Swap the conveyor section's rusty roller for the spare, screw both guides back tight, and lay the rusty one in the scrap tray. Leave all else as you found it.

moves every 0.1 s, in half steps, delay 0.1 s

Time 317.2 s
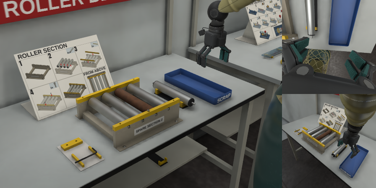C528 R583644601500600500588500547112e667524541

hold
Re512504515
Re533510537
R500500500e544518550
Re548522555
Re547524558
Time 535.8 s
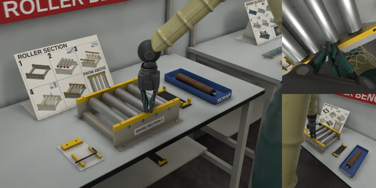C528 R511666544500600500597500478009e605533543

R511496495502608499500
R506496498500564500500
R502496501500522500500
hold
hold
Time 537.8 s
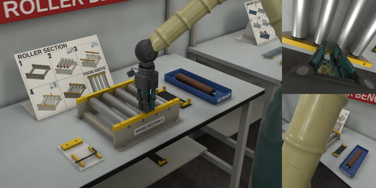C528 R508665543500600500567500574019e607541563

R494500487500392500500e499550575
R499500488500392500500
R501500487499390498500
R501502487499390498500e496554561
R503502489498392501500e500556560
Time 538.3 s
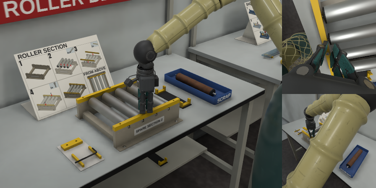C528 R507665540500600500471500596019e606553582

R508502490498392501500e502552555
R510500491500392500500e501550549
R511500493500390500500e500550548
R511500495500390500500e502550545
R512500499500392500500e503550541
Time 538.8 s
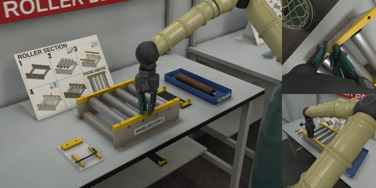C528 R510665538500600500403500524019e606568597

R513500501500392500500e504550538
R511500503500390500500e505548536
R512502505500390500500e505546534
R510502508500392500500e504546532
R506500509500394500500e501546529
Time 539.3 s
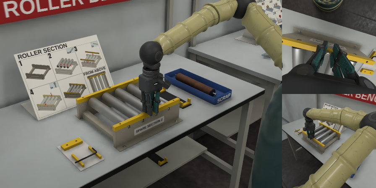C528 R513666539500600500429500430019e608581607

R505500509499402498500e502540524
R503500505499438498500e499524513
R500500500500478500500
hold
hold
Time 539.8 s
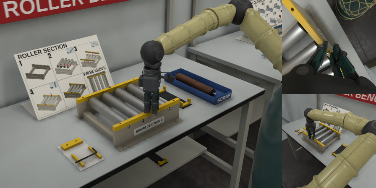C528 R514666540500600500478500402019e608589612

R500500500500500500482
hold
hold
hold
R500498500500508500500
